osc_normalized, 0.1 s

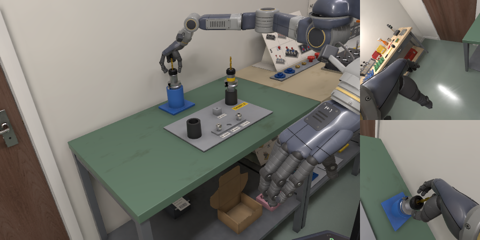R 523 -671 195, -1 1 -100, 84 -54 -1, 52, tips 15 14 124, 24 80 126, 6 80 125, -10 40 66, -21 39 59. L 504 318 328, 0 0 -100, -100 0 0, 96, tips 15 12 123, 21 -106 124, 4 -106 125, -13 -107 122, -28 -104 102. Base. Camera 743 646 660, -15 -86 -48, -97 22 -9

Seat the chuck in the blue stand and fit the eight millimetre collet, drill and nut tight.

[0.000, 0.000, 0.000, -0.005, 0.000, 0.228, 0.29, 0.000, 0.011, 0.000, 0.001, -0.015, 0.000, 0.000, -0.019, 0.000, 0.000, 0.000, 0.000, 0.000, 0.000, 0.000, 0.000, 0.000, 0.000, 0.000, 0.000, 0.000, -1.00, 0.000, 0.000, 0.000, 0.000, 0.000, 0.000, 0.000, 0.000, 0.000, 0.000, 0.000, 0.000, 0.000, 0.000, 0.000, 0.000, 0.000, 0.000]
